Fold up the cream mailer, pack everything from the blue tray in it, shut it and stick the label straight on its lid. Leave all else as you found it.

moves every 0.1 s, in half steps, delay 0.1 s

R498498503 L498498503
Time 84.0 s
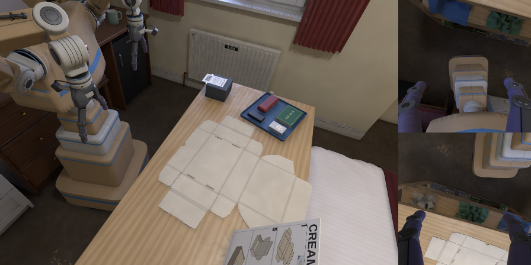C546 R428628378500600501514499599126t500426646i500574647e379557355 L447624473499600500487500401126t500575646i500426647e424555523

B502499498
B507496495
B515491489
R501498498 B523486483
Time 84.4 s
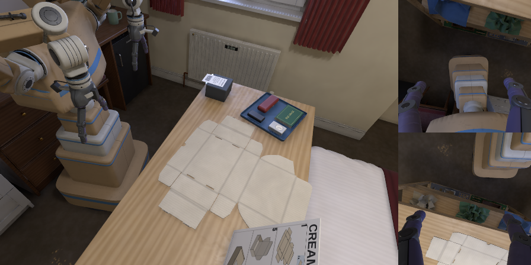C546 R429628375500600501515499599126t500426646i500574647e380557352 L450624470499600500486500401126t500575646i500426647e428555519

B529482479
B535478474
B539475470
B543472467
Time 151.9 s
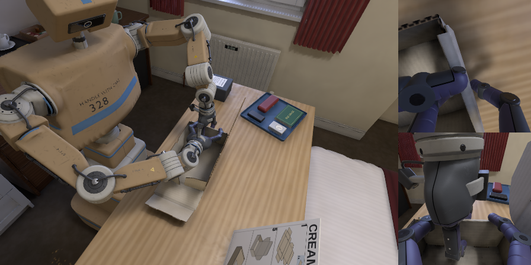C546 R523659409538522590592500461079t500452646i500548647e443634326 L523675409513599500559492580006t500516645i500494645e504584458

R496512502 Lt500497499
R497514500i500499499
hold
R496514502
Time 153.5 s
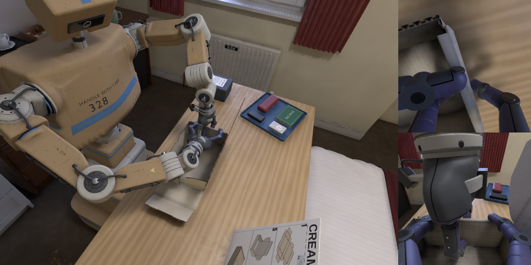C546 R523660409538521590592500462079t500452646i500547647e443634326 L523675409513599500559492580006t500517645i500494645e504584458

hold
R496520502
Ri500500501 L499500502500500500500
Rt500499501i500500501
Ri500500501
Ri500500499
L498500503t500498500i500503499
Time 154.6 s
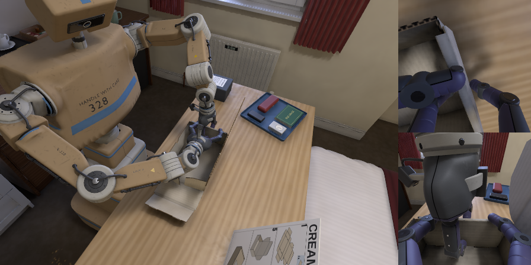C546 R524660409537520590592501462079t500452646i500547646e443634326 L523674410513599500559492581010t500517645i500490647e504584459

Lt500502500
Lt500498500
Li500501499
hold
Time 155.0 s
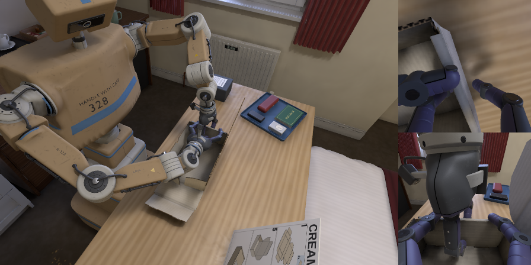C546 R524660409537521590592501462079t500452646i500547647e443634326 L524674410513599500559492580016t500519645i500487646e504584459

Li500502499
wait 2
Li500503499
L499498504
hold
L501496506
hold
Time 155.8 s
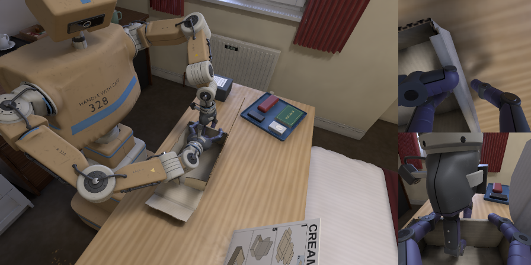C546 R524660409538521590592501462079t500452646i500547647e443634326 L524674410513599500559492580015t500518645i500486646e504584460

Li500504498
Rt500499499
L499496502t500509501i500489499
L498494499499500502500t500510501i500486499
L497492498496500502500t500509501i500484500
Rt500500501 Lt500505500i500491501
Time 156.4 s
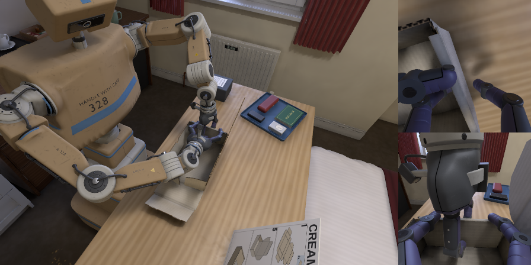C546 R524660409538521590592500461079t500452645i500547647e443634326 L524673410512599500559493580032t500526646i500477645e504583460

Li500497501
Ri500501500 Lt500501500i500500501
hold
hold
R497514500
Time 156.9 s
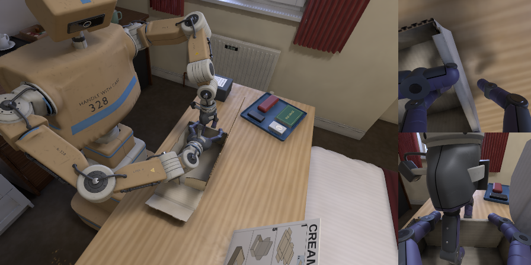C546 R523660409538521590592501462079t500452646i500548647e443634326 L524673410512599499559494581041t500529646i500471646e504583460

R497510500
R497506500
R497504500
R497500500
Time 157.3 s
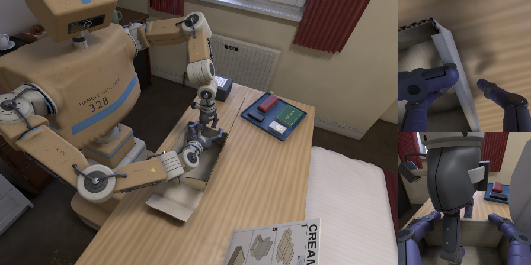C546 R524660409537522590592501462079t500452646i500548647e443634326 L524673410512599499559494581041t500529646i500471646e504583460

R497496500
R497492500
R497490500
R496490502i500500499
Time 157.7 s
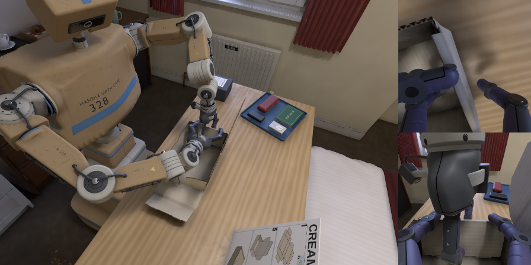C546 R524659409538522590592500461080t500452646i500548647e443633326 L524673410512599499559494581042t500529646i500471647e504583460

R496492502i500499500 Li500501500
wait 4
R497498500
R496498499
Li500502500
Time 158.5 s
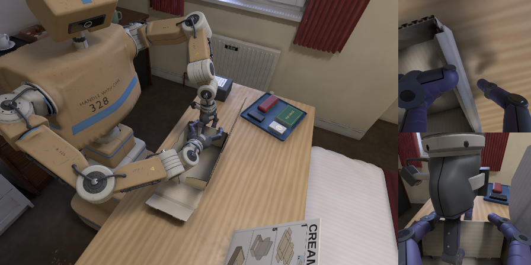C546 R523658409538522590592500461079t500452646i500547647e443633325 L524673410512599499559494581042t500529646i500471647e504583461

hold
hold
hold
hold
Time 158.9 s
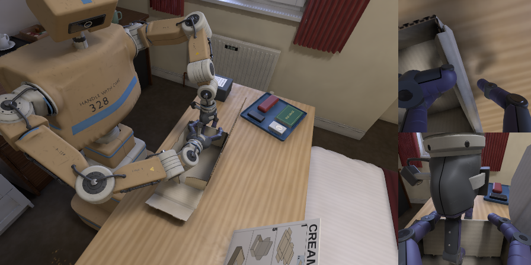C546 R523658409538522590592500461079t500452646i500547647e443633325 L524673410512599499559494581041t500529646i500472647e504583461

R499494502t500490500i500511500 L497498500t500495500i500501500
R496488495 L497496498i500500501
R489480467e491484474 Lt500495500i500499500
R479478436503500500500e475486453 Lt500495500i500499500
R466484412507500497500t500499500e457496440 Lt500496499i500509498
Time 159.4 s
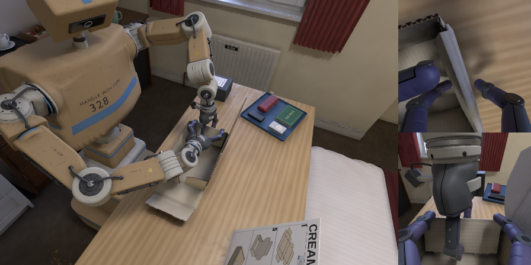C546 R521655402538522590592500461099t500442646i500557647e440631320 L524673410512599499559494581036t500523646i500471647e504583460

R457494401510500497500 Lt500489496i500522494
R452500395511498495500 Lt500482492i500533487
R450502394511498495500 Lt500480491i500530487
R453504393511498495500 Lt500481492i500524490
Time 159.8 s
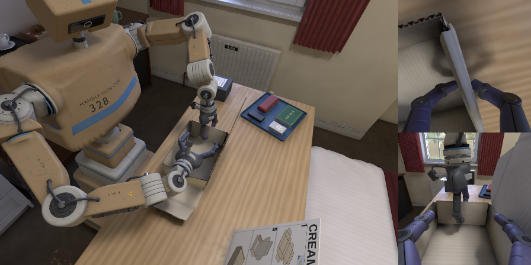C546 R513655381539515591592500461099t500442646i500558647e428633307 L524673410512599499559494581015t500516643i500484644e504583460

R458506397511498495500 Lt500486496i500519493
R462510402511498495500 Lt500490497i500515495
R464514413511498495500 Lt500493498i500512496
R472530443 Lt500496499i500508498
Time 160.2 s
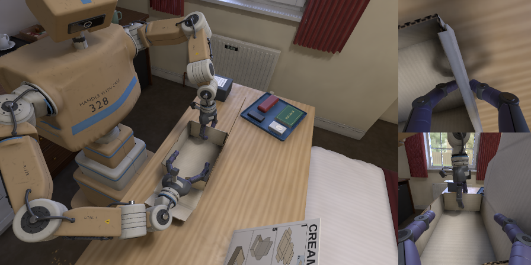C546 R505657360539507592592500461099t500442646i500558647e418633300 L524673409512599499559494581015t500515644i500483645e504583460

R480542476 Lt500499500i500504499
R490530497 L498498503t500500499i500501500
R496512502500500500500 Lt500501500i500500499
R498512503 Lt500501500i500499500
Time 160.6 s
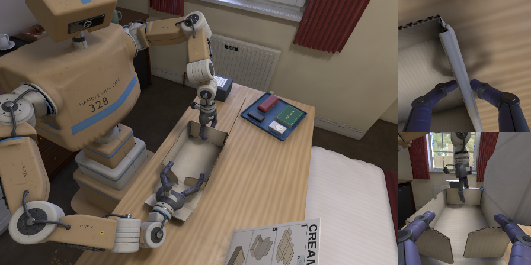C546 R502661356538505592592501462100t500442646i500558647e418635301 L523673409512599499559494581019t500517645i500481646e504583460

Lt500501501i500499500
Rt500499500 Lt500498500i500502500
Lt500499500i500503500
Rt500505500i500495500 Lt500498500
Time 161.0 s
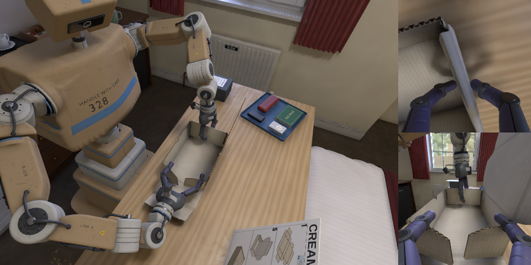C546 R502661356538505592593501462099t500443646i500558647e418635301 L523673409512599499559494581021t500517645i500480646e504583460

R497512505t500504500
R495514504i500495500 Lt500499500
Rt500501499i500494500 Li500501500
R494514505 Lt500501500
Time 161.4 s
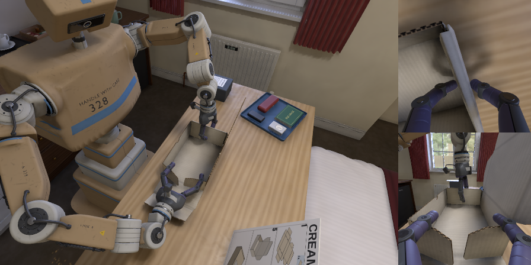C546 R502662356538505592593500462091t500448646i500556646e418635301 L523673409512599499559494581020t500517646i500480646e504583460

Rt500501500
R493514507t500497500i500497501 Li500501500
Rt500507501i500482501 Li500499500
Rt500517499i500467498
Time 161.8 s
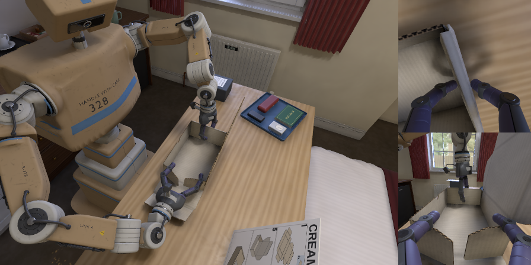C546 R502662356538505592593500462086t500451646i500553646e417635301 L523673409512599499559494581021t500518646i500480646e504583460

Rt500523497i500459494
Rt500516498i500473496
Rt500502500i500496500
R499508502t500493501i500512503
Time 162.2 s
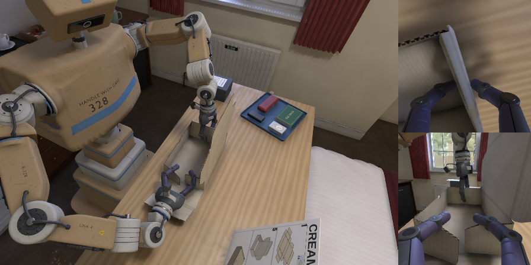C546 R502662357538505592593501462036t500468645i500521644e417635301 L523673409512599499559494581022t500518646i500479646e504583460

Rt500490501i500517503 Lt500503500i500501500
Rt500491501i500517502
Rt500491501i500516502 Li500502500
Rt500492500i500515501
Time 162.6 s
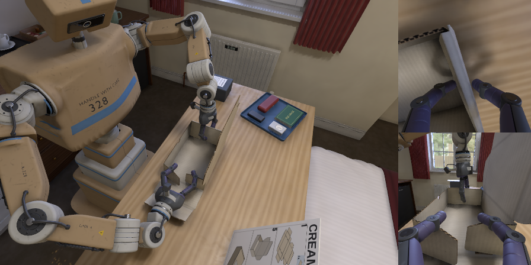C546 R502662357538505592593500462057t500459646i500532646e417635300 L523673409512599499559494581025t500521646i500479646e504583460

Ri500513501
Rt500494500i500512500
Li500502500
Rt500495500i500510500 Lt500504500i500497500
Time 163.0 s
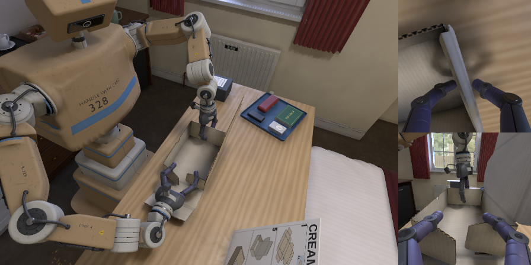C546 R502662357538505592593499462067t500455646i500539647e417635301 L523673409512599499559494581025t500521646i500479647e504583460

L500496503501512498500t500516500i500483500
L500494503502526497500t500520501i500475500
L500492503502536497500t500515500i500475499
L500492503502538497500i500481498
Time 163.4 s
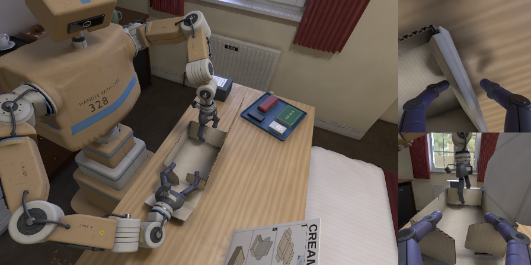C546 R502662357538505593593499462071t500454646i500541647e417635301 L524672410513599498570492570064t500539646i500458647e504582460

L502492504501538496500
L501494506501536496500t500501500i500495499
L501494506502538497500i500501500
Ri500507500 L504492505503538495500i500504501e495486504
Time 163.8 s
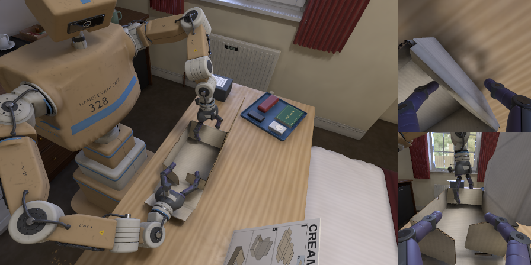C546 R502662357538505593593499462071t500454646i500541647e417635301 L524671410515599496586489549076t500541646i500448645e504580462

L502490504500536490500i500506501e496482509
L500490503496532485500i500508501
Ri500507499 L498488503495530479500i500509501
L498488503496528475500i500509501
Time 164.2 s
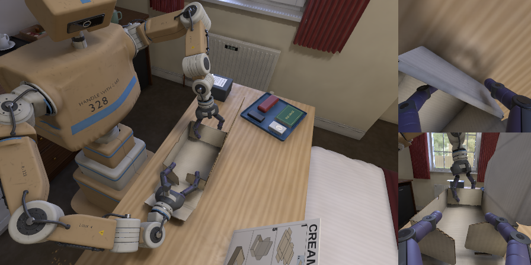C546 R502662357538505593593499462072t500454646i500542647e417635301 L525670410524597490594480527072t500541646i500453646e503576465

L496482502495522472500i500508500
L493480503498518469500i500508500
L496478502500514466500
L499478502501512464500
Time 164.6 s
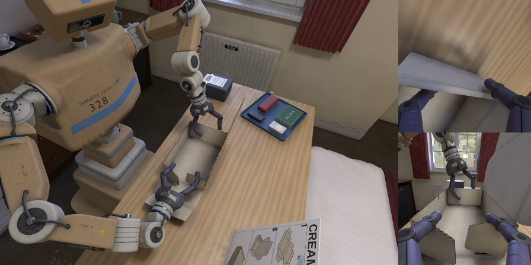C546 R502662357538505593593500462073t500454646i500543647e417635301 L524666410542589484590460515066t500541646i500459647e501572465

L501478498507514466500i500505500
L501482496514516470500
L501488491519516479500
L503494490525518488500
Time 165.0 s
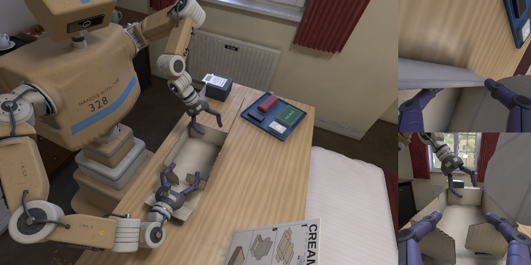C546 R502662357538505593593500462073t500454646i500543647e417635301 L525662409558580485581441501064t500541646i500461647e496570457

L503504495522514496500i500503499
L503510500513510499500i500502499
L502510501504506501500i500501500e497504493
Li500499500
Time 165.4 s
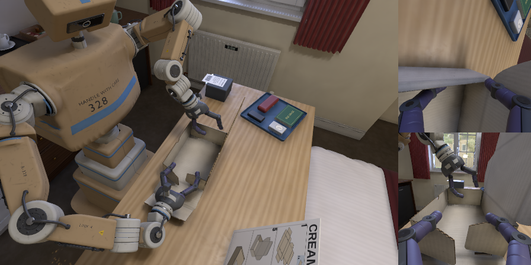C546 R502662357538505593593500462073t500454646i500543647e417635301 L526664408558581489580441488062t500541646i500463646e494571453

Li500498501
Li500497501
hold
Ri500505500 L500502503503504500500i500497500
Rt500499500i500504500 L500506503508508499500i500497500
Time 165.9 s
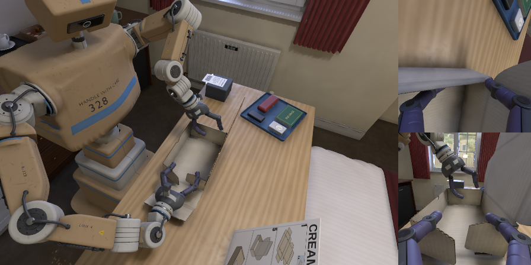C546 R502662357538505593593500462073t500454646i500543647e417635301 L526664408558581489580441487063t500541646i500461647e494570453

Rt500500499i500503500 L501508506508510499500i500496500
Rt500500499 L499510504507508497500
Rt500499500 L499508504504506498500
Ri500504500 L500508503i500497500
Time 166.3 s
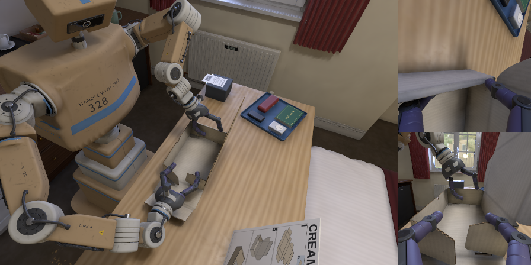C546 R502662357538505592593499462071t500455645i500543647e417635301 L526666408559580490578441480067t500543646i500460647e493571452

L500510503502502501500t500498500i500497500
Ri500505500 L499510502
Rt500497501i500506500 L500512503t500498500i500499500
L500512503t500495500i500506500
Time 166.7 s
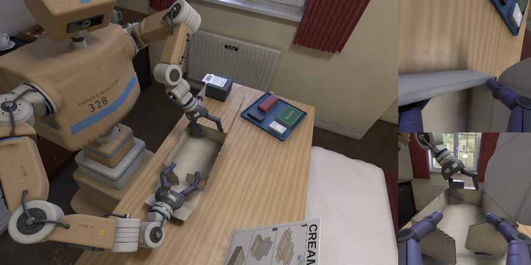C546 R502662357538505592593500462071t500455646i500543647e418635301 L526667408559580490577440479070t500545646i500458646e494572451

Rt500497500i500506499 L499512504t500492500i500510499
Ri500507499
hold
Rt500497500
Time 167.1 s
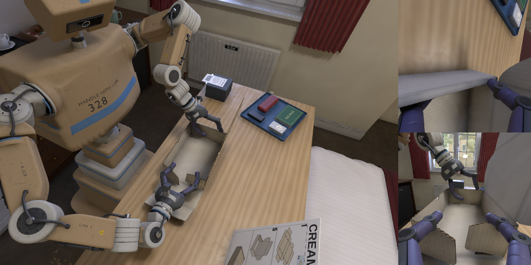C546 R502662357538505592593500462073t500455646i500544646e418635301 L526667408560579489577439479064t500546645i500465646e494572451

Ri500508500 Lt500492500i500503500
Rt500496500 Lt500494500i500501500
Lt500495501i500498501
L502512504t500496501
L504514505i500497501
Rt500496499 L504516505502500504500i500497500
L504516505t500496501i500497500
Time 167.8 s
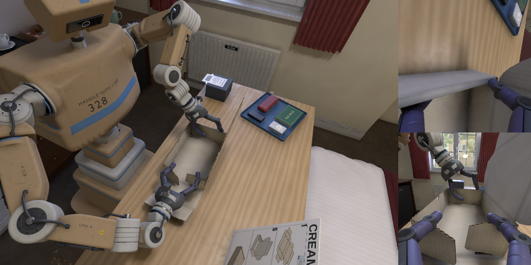C546 R501662357538505592593500462075t500454646i500546647e418635301 L526667408560579489577439479066t500547645i500464647e494573451

hold
Li500497500
Rt500497500 Lt500494501i500498500
Li500499500
hold
Rt500498500
Ri500506499
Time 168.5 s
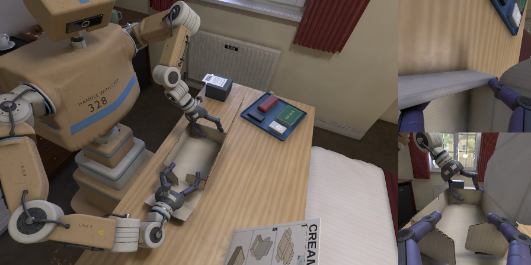C546 R501662357538505592593500462076t500453646i500546647e418635301 L526667408561579489576438479067t500547645i500464646e494573451

L507514505504500515500
L509512504504502525500
L509512504507502532500
L509512504507502535500t500491501i500502500
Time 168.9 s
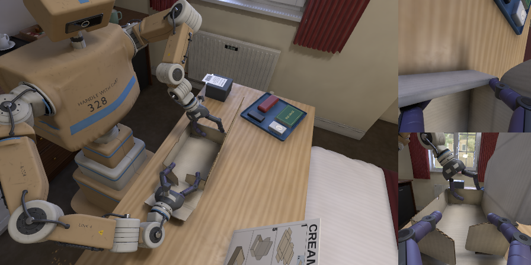C546 R501662357538505592593500462076t500454646i500546646e418635301 L527667408553584490581446478072t500550645i500461647e496572455

L505512503505504528500t500487500i500507499
Rt500498501 Lt500486501
Ri500505500 L502518504
L502518504506502512500t500486501i500509499
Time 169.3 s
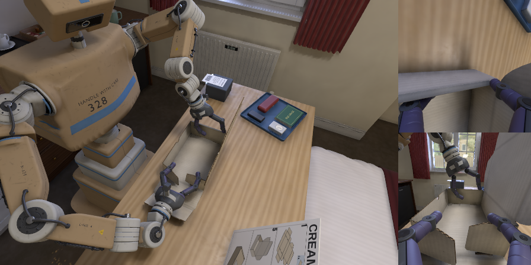C546 R501662357538505592593500462076t500454646i500546646e418635301 L527666408547588489585452477072t500550645i500461647e498572458

Lt500485501i500511499
Lt500484500i500512498
Rt500497499i500504500 Lt500483500i500513498
Li500512498
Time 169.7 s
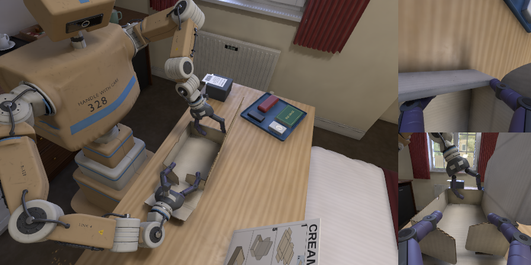C546 R501662357538505592593500462076t500454647i500546647e418635301 L527666408546588490585453477070t500549645i500463646e497572458

Ri500504500 L497514505503500510500t500485501i500510499
Ri500504500 L493506507500498507500t500486501i500507499
L491500506498496503500t500487501i500504500
L489494502496496499500t500489501i500499500
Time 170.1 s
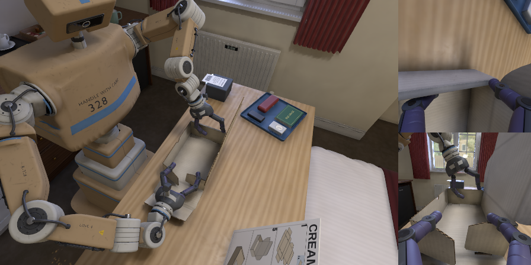C546 R502662357538505592593500462075t500453646i500545647e418635301 L527666408547588489585452480065t500548645i500466646e497571458

L489488502495496497500t500490500i500499500
L489484502495496497500t500493500
Rt500498500 L492484501498496496500t500497500i500498500
L495484504498498496500i500496500
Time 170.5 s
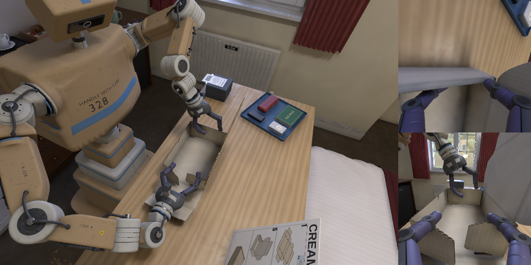C546 R502662357538505592593500462076t500453646i500546647e417635300 L525663408550585488584448485057t500539646i500465646e496570458

Lt500502500i500493500
Rt500499500 Li500493500
L500498503i500493500
hold
